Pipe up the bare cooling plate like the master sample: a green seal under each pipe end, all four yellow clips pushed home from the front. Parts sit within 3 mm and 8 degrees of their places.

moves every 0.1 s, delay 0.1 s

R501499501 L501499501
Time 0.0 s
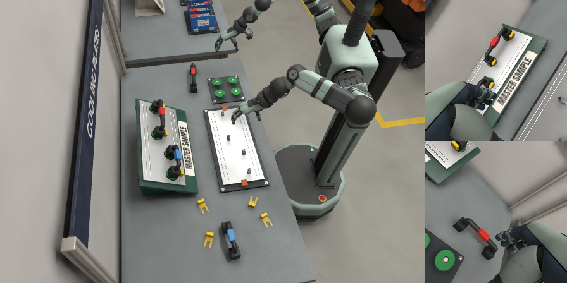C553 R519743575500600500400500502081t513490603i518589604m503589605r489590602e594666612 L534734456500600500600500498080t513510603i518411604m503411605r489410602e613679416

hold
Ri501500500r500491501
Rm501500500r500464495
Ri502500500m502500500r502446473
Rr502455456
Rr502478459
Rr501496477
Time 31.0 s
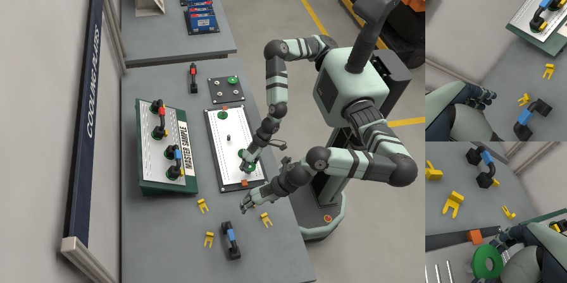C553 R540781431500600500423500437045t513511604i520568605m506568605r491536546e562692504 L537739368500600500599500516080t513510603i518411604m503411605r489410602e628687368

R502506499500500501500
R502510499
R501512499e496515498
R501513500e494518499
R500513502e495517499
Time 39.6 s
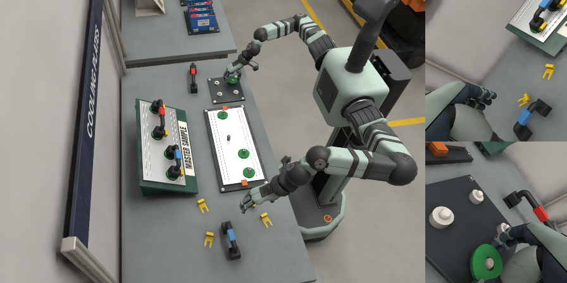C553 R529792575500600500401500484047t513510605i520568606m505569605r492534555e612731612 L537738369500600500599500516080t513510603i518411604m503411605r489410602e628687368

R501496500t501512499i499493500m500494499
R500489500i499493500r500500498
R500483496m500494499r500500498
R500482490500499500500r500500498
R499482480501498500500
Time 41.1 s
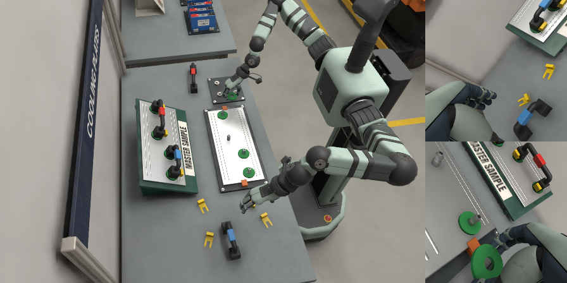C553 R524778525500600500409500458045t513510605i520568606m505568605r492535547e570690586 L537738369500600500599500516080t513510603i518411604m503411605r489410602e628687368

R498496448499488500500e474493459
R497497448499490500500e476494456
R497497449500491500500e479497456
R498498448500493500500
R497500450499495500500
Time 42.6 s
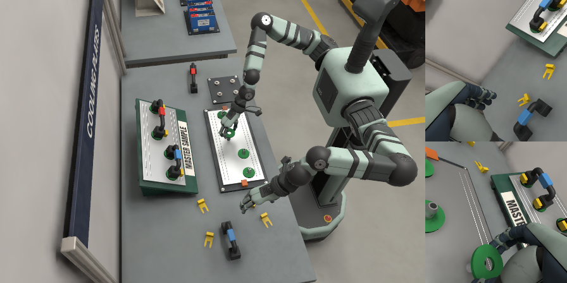C553 R520781476500600500422500437045t513510605i520568606m505568605r492536547e553690546 L537738368500600500599500516080t513510603i518411604m503411605r489410602e628687368

hold
R500500503
hold
hold
hold
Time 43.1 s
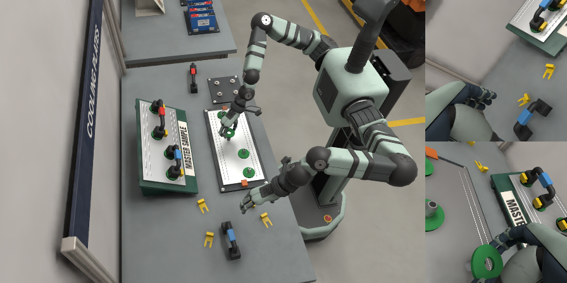C553 R520781476500600500422500437045t513510605i520568606m505568605r492536547e553690547 L537738368500600500599500516080t513510603i518411604m503411605r489410602e628687368

R501502499
R500506498
R500510498
R500512499
R501513500
R501512501t502512498r500501500
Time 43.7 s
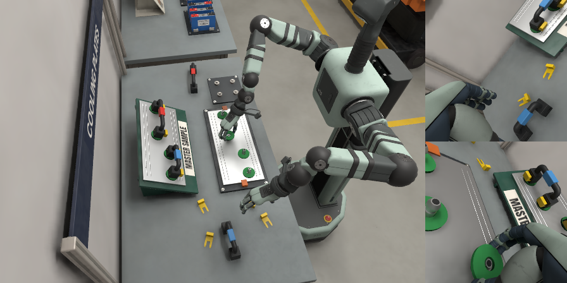C553 R519786475500600500422500437045t513510605i520568606m505568605r492536547e551693544 L537739368500600500599500516080t513510603i518411604m503411605r489410602e628687368

R501511501e496512500
R501508501e497510501
R501504502
R501501501
hold
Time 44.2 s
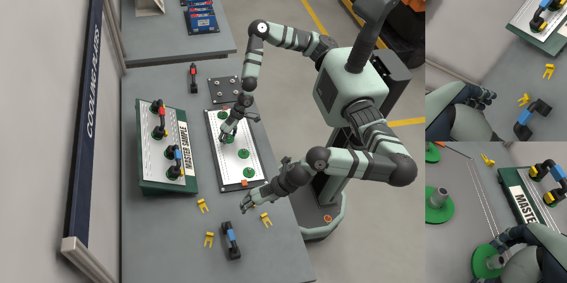C553 R519790475500600500422500437045t514510604i520568606m505568605r492537547e550697544 L537739368500600500599500516080t513510603i518411604m503411605r489410602e628687368

R501500501500499500500
hold
Rt500511499
Rt500508500i500495500m500496500
Rt500503500i500498500m500499500
Rt501500500i500501500m500501500
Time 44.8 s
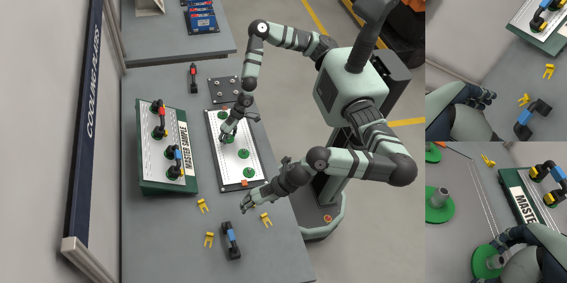C553 R519790475500600500423500436046t513509605i520568606m505568605r492537547e550697545 L537738368500600500599500516080t513510603i518411604m503411605r489410602e628687368

Rt500500499
Rt500499500i500502500m500501500
R501500501m500502500
Rt500497500i500504500m500504500
Rt500494500i500508500m500508500r500499502
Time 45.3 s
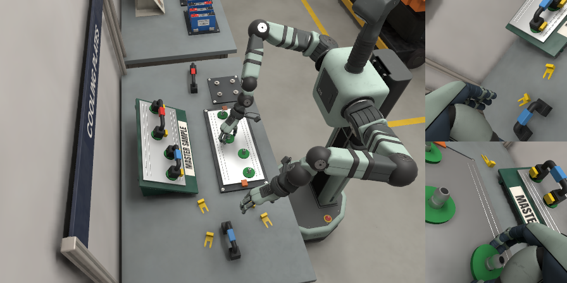C553 R520790475500600500423500436049t514507604i520569606m505570605r492537547e550697545 L537738368500600500599500516080t513510603i518411604m503411605r489410602e628687368

Rt499494500i500511499m500508500r500498505
Ri500509499r500498506
Ri500503499m500504500r500498506
Ri500499500m500503500r500499504
R501498501i500497500
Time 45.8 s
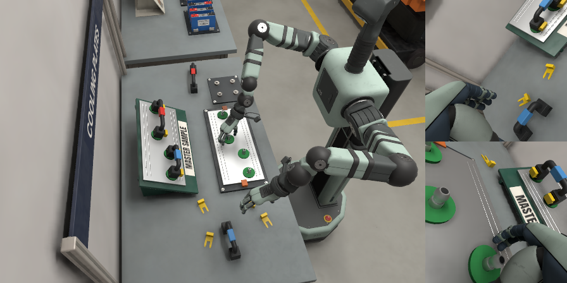C553 R520790475500600500423500436065t513501604i520579605m505578605r492534553e550697545 L537738368500600500599500516080t513510603i518411604m503411605r489410602e628687368

R501492501
R500484501m500499500r500500501
R498479506500501500500m500498500
R495479514
R489481527499502500500
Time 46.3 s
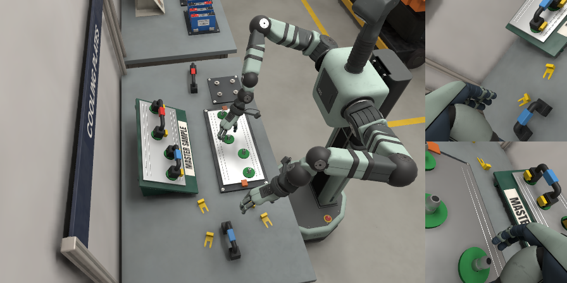C553 R518783478500600500422500437064t513501604i520577605m505578605r492534555e552691548 L537739368500600500599500516080t513510603i518411604m503411605r489410602e628687368

R484484539499504500500
R480487548500505500500
R479489550500506500500
R478489551500508500500e512500535
R478489551500509500500e512502532
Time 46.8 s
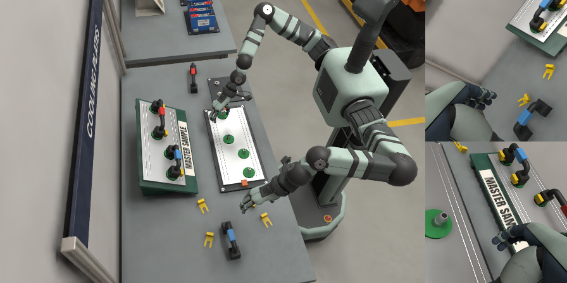C553 R508776502500600499416500445064t513501604i520577605m505577605r492534555e558688567 L537738369500600500599500516080t513510603i518411604m503411605r489410602e628687368

R479490552500511500500e513501529
R480490554500513500500e513501526
R481492554501513500500e512503523
R481493552501513500500
R480494551500514500500
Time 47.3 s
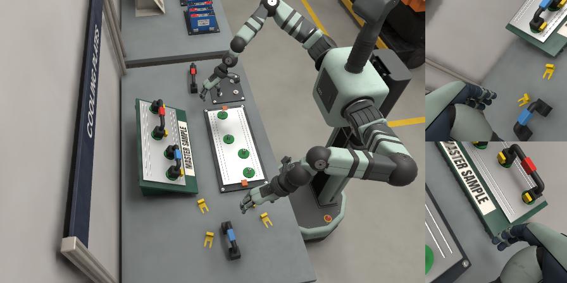C553 R499772527500600500407500463064t513501604i520577605m505577605r492534555e565689579 L537738369500600500599500516080t513510603i518411604m503411605r489410602e628687368

R479494550500513500500
R479493550500512500500
R480492551500511500500
R480493551500510500500
R480494551500508501500
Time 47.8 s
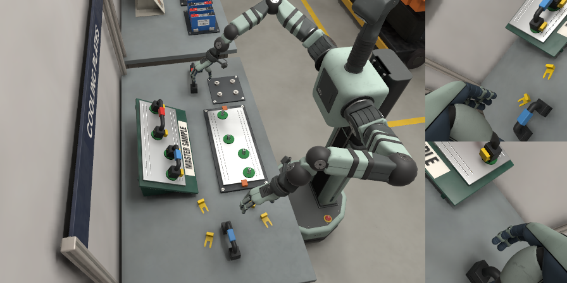C553 R488768554501600499401500484064t513501604i520577605m505577605r492534555e569690586 L537738369500600500599500516080t513510603i518411604m503411605r489410602e628687368

R479497552501506501500
R481499549501504500500
R484503541500503500500
R489506529500502500500
R495510515
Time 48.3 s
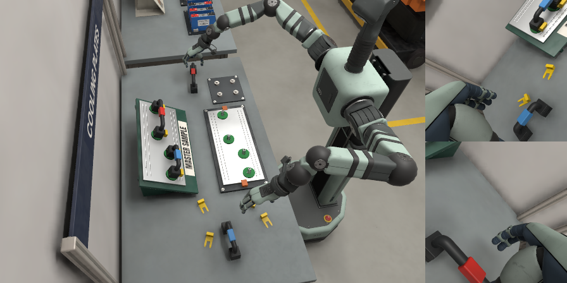C553 R477769579501600499400500494064t513501604i520577605m505577605r492534555e568695587 L537738369500600500599500516080t513510603i518411604m503411605r489410602e628687368

R499511505
R501508501
R501502500500501501500
hold
hold
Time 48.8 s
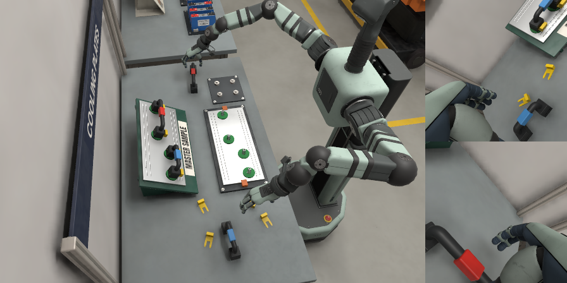C553 R477772581500600500400500495064t513501604i520577605m505577605r492534555e567697587 L537738369500600500599500516080t513510603i518411604m503411605r489410602e628687368

hold
hold
R502500499
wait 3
R501501499t500504500i500494500m500496500
R501504498t500508500i500491500m500493500
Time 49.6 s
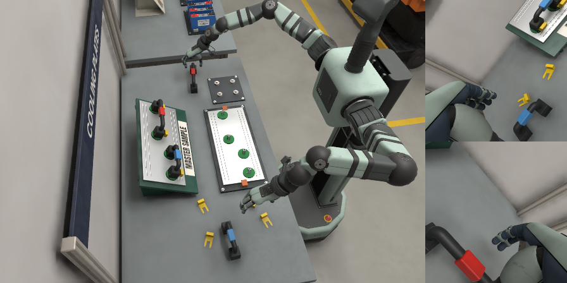C553 R477772581500600500400500495064t513501604i520577605m505577605r492534555e567697587 L537738369500600500599500516080t513510603i518411604m503411605r489410602e628687368

R500507498t500511500i500489500m500490500
R500509498t500512500i500494500m500489500e495509498
R500510499t500504500i500495500m500495500
R501511500t500503500i500496500m500495500
R501510499t500499500i500500501m500499500
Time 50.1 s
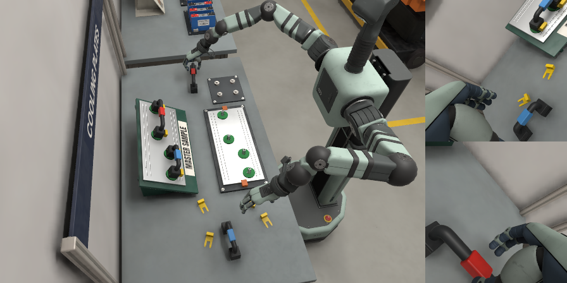C553 R476777580500600500400500495040t513513604i520565605m505565605r492534555e566700586 L537738369500600500599500516080t513510603i518411604m503411605r489410602e628687368

R502509499t500505499i500499500m500497499r500500499
R501507500t500501500m500499500r500500501
R501506500i500499500r500500501
R501503500t500504500i500497500m500498500r500500499
Rt500501500i500499500m500500501r500500499
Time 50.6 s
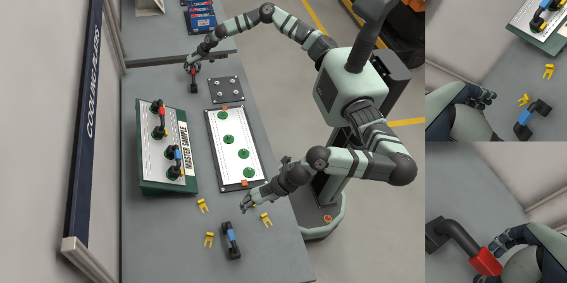C553 R476781579500600500400500494036t513515604i520564605m505563605r492534556e565702586 L537738369500600500599500516080t513510603i518411604m503411605r489410602e628687368

Rt500503500i500499500m500499500
Rt500499500m500501500r500500501
Rt500501500i500499500m500498500
R501499501t500504500i500495500m500495500
R501498501t500508500i500492500m500491500
R502493499t500510500i500490500
R503487496500499500500t500504500i500495500
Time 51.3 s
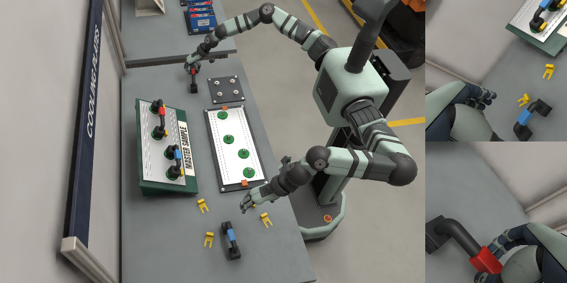C553 R476781580500600500400500495026t513520604i520558605m505558605r492534556e565702586 L537738369500600500599500516080t513510603i518411604m503411605r489410602e628687368

R508482486t500499500m500499500
R514481475t500504499m500498499r500500499
R520481464t501510497i499497498m500496498r500500498
R524483457500499500500t501514496i499494498m500493497r500500497
R526485453m500494498e503487497
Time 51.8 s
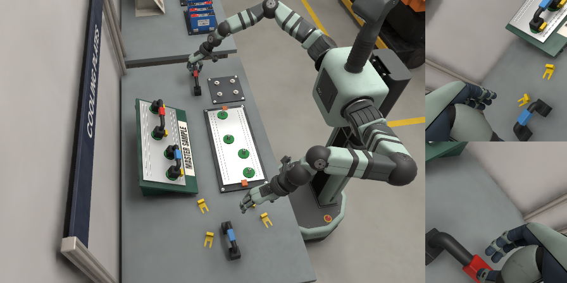C553 R481773570500600500400500494015t513526604i520553605m505553605r492534555e568696587 L537738369500600500599500516080t513510603i518411604m503411605r489410602e628687368

R525487453500498499500t499495502i501503502m500502502r500500502e500488494
R525489454500498499500t499494503i501502502m500502502e498488491
R527490453500497500500t499496502i501502501m500501501r500500502
R527491453500497500500t500498501i500499500m500500501
R526490453500497500500i500499500
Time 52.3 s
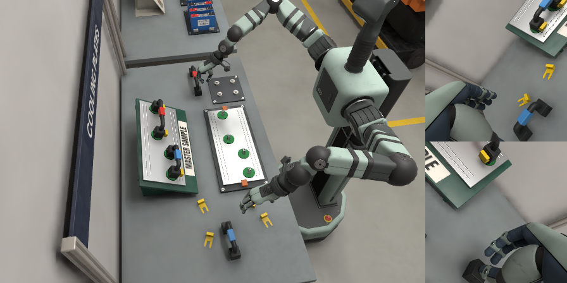C553 R494767544500600500400500490011t513528604i520552606m505551605r492534556e569688585 L537738369500600500599500516080t513510603i518411604m503411605r489410602e628687368

R524492453
R523493453500498499500
R523494453500497499500
R524493451e490490466
R524494451
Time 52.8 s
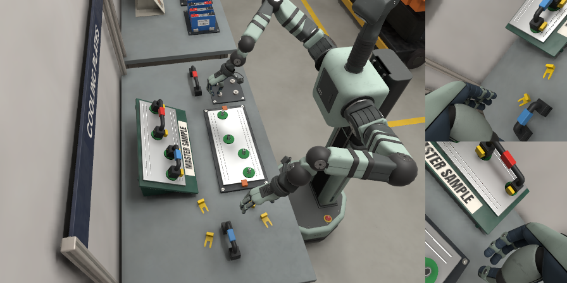C553 R506763519500600500401500486011t513527604i520551606m505551606r492534555e565680571 L537738368500600500599500516080t513510603i518411604m503411605r489410602e628687368

R523497453499499500500
R520501461
R515505470500499500500
R509508484
R504510496
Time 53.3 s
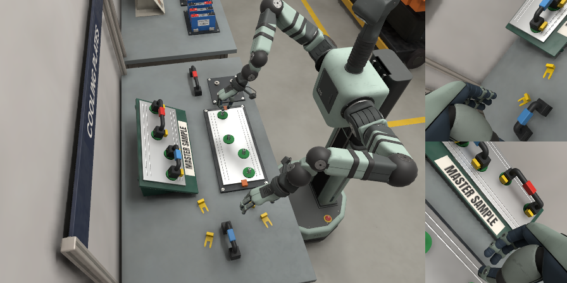C553 R516763495500600500401500484011t513527604i520551606m505551606r492534555e561676552 L537739368500600500599500516080t513510603i518411604m503411605r489410602e628687368

hold
R501502502
hold
hold
hold
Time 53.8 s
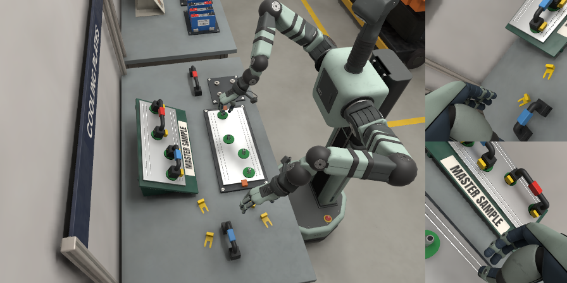C553 R517766494500600500401500484011t513527604i520551606m505551606r492534555e560677550 L537738369500600500599500516080t513510603i518411604m503411605r489410602e628687368

hold
R500500502
R500500503
hold
hold
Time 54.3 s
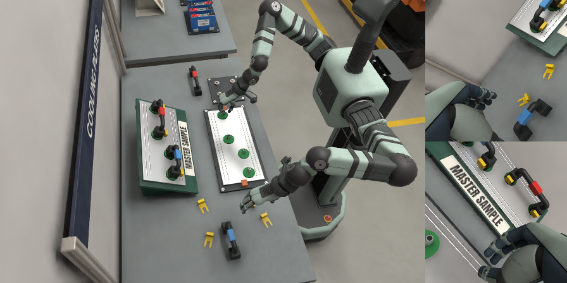C553 R517766494500600500401500484011t513527604i520551606m505551606r492534555e560678550 L537738368500600500599500516080t513510603i518411604m503411605r489410602e628687368

hold
R501492501t500497500i500503500m500503500
R500486503t500494500i500507500m500507500
R497486513t500490500i500510500m500510500
R492490524t500491500i500509500m500509500
R486494537
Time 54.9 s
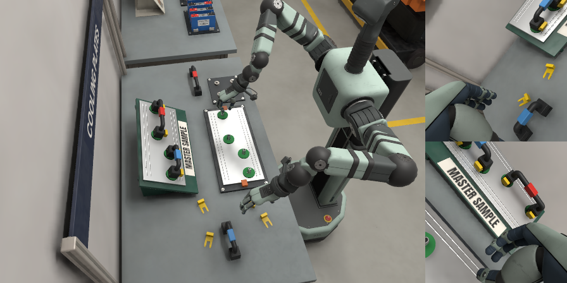C553 R516761497500600500401500484026t513520605i520559606m505559606r492534555e562675556 L537739368500600500599500516080t513510603i518411604m503411605r489410602e628687368

R481496545e506510541
R479498549500499500500
R478500548
R478501547
R477502548500499500500
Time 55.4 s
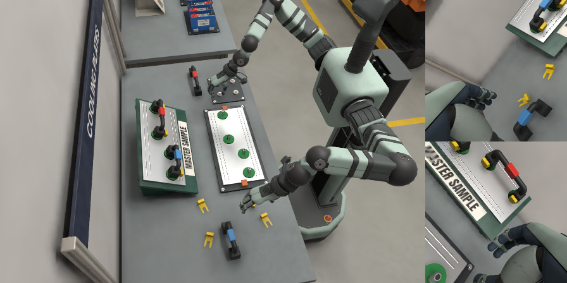C553 R506760519500600500401500483034t513516604i520562606m505563606r492534555e566680573 L537738369500600500599500516080t513510603i518411604m503411605r489410602e628687368

R478503548
R477504550500499501500
R477504548
R477503548500499500500
R478504548e501515511
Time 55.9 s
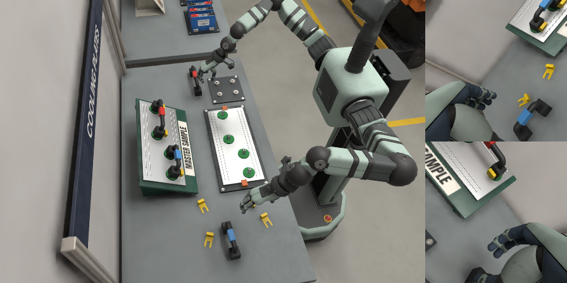C553 R494762544500600500402500481034t513516604i520562606m505563606r492534555e572687586 L537738369500600500599500516080t513510603i518411604m503411605r489410602e628687368

R478505546
R479508544
R480509542500499501500
R484510534
R489511523
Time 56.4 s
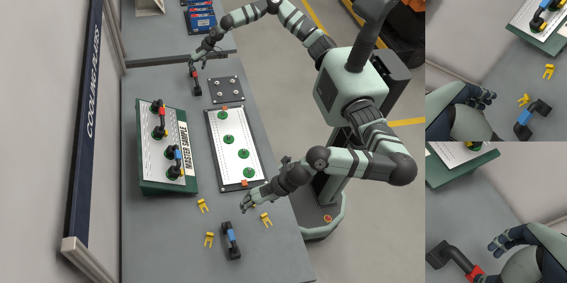C553 R482766569500600500402500480034t513516604i520562606m505563606r492534555e571693589 L537738369500600500599500516080t513510603i518411604m503411605r489410602e628687368

R496513512
R500513504
R502507500
hold
R501499500
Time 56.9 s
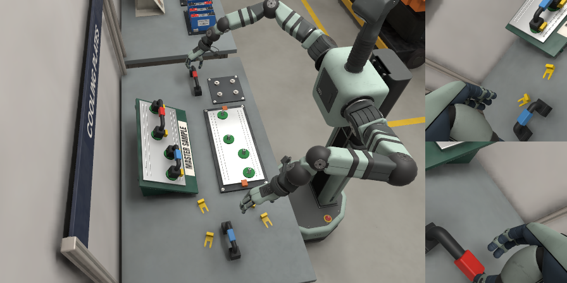C553 R479772575500600500402500479034t513516604i520562606m505563606r492534555e569697589 L537738369500600500599500516080t513510603i518411604m503411605r489410602e628687368

hold
hold
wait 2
R502499499
R502499498
hold
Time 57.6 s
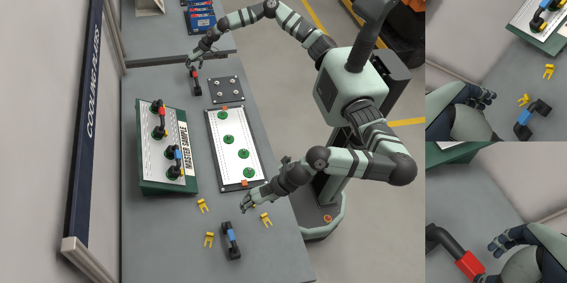C553 R479772575500600500402500480034t513516604i520562606m505563606r492534555e569697589 L537738369500600500599500516080t513510603i518411604m503411605r489410602e628687368

hold
hold
R500505500
R500511500
R500516499
R500518499
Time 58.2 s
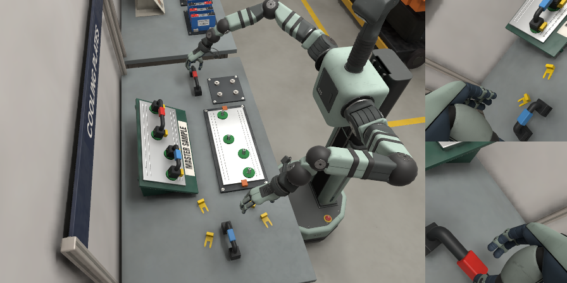C553 R479774575500600500402500480034t513516604i520562606m505563606r492534555e568698588 L537738369500600500599500516080t513510603i518411604m503411605r489410602e628687368

R500517499
R501512499500501500500
R501506500
R502502500
hold
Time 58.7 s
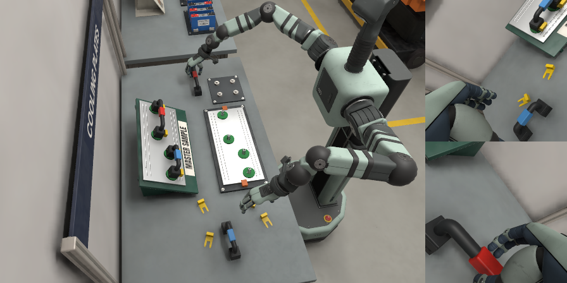C553 R479782574500600500402500480034t513516604i520562606m505563606r492534555e566702587 L537738369500600500599500516080t513510603i518411604m503411605r489410602e628687368

hold
Rt500503500i500498500m500497500
Rt500506500i500494500m500494500
R501500501t500509500i500491500m500491500
Rt500505500i500494500m500494500
Rt500504500i500494500m500494500
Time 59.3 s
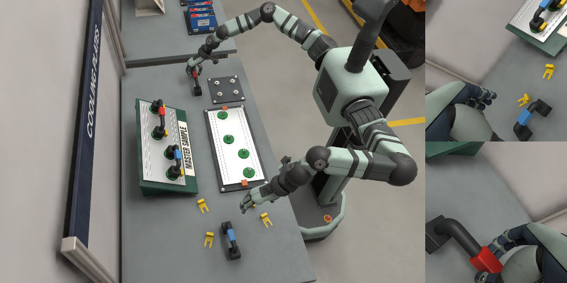C553 R479782574500600500402500480024t513521605i520558606m505557606r492534555e566702588 L537738369500600500599500516080t513510603i518411604m503411605r489410602e628687368

Rt500501499i500498499m500498499
Rt501506498i499496499m500496498r500500499
Rt501512496i499495498m500495497r500500497
R502498500t501514496i499494498m500494497
R502490499
R503482496t501512497m499494498r500500498
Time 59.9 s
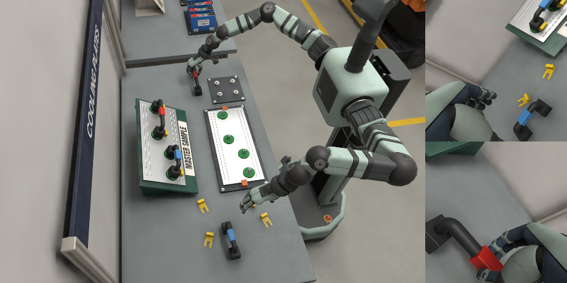C553 R479782574500600500402500480018t513524604i520554605m506554605r492534553e566702588 L537738369500600500599500516080t513510603i518411604m503411605r489410602e628687368

R509476485r500500498
R515473471r500500498
R520475459e506485500
R523480453r500500498
R525484450
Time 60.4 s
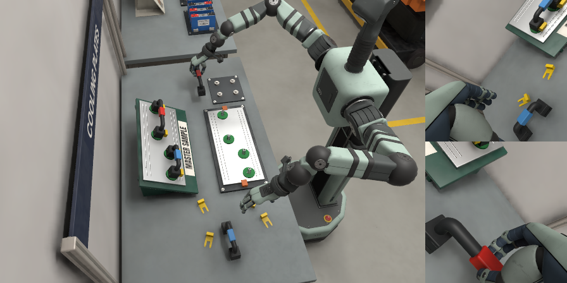C553 R485770561500600500402500480018t513524604i520554605m505554605r492534550e570695589 L537738369500600500599500516080t513510603i518411604m503411605r489410602e628687368

R525485450500501500500
R526488450r500501498
R527490450500501499500
R528491450
R527492450500501500500e489487473
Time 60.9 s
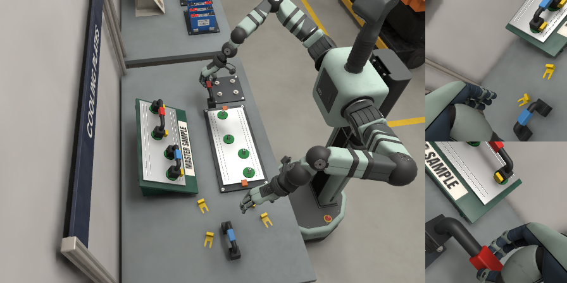C553 R499763531500600500402500482018t513524604i520554605m505554605r492535548e568684580 L537738369500600500599500516080t513510603i518411604m503411605r489410602e628687368

R527493449r500501499
R527494449
R527496450
R526498453500501499500
R522502459
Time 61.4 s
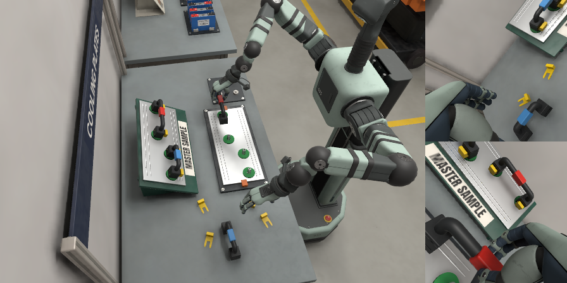C553 R511761506500600500401500483018t513524604i520554605m505554605r492536547e563678565 L537739368500600500599500516080t513510603i518411604m503411605r489410602e628687368

R517505469
R510509483499500500500e493506482
R505511494e493509492
R502507500
hold
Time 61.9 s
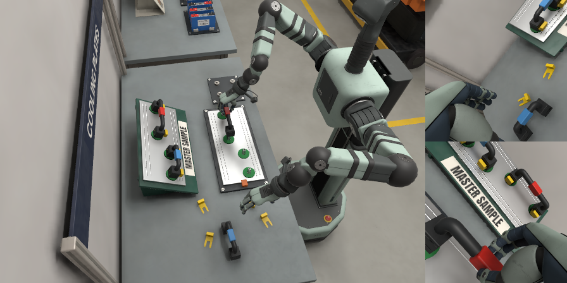C553 R517765494501600500401501484018t513524604i520554605m505554605r492536547e559678551 L537739368500600500599500516080t513510603i518411604m503411605r489410602e628687368

R501499501
hold
hold
hold
R500500503
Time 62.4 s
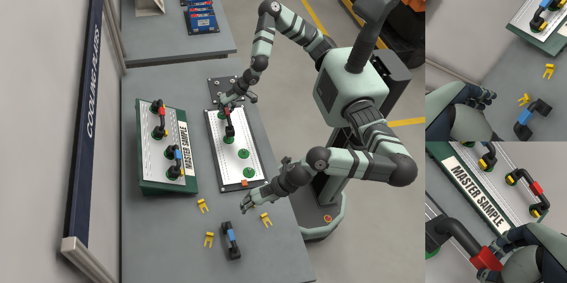C553 R517766494501600500401501484018t513524604i520554605m505554605r492536547e559678551 L537739368500600500599500516080t513510603i518411604m503411605r489410602e628687368

R500500503500500501500
hold
hold
R500502501
R499505501
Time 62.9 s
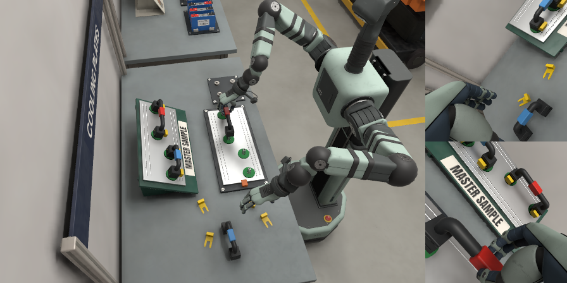C553 R517766494500600500401500484018t513524604i520554605m505554605r492536547e559678551 L537738368500600500599500516080t513510603i518411604m503411605r489410602e628687368

R499509501t500512497r500501500
R500511501
R501512500
R501512501
R501510501
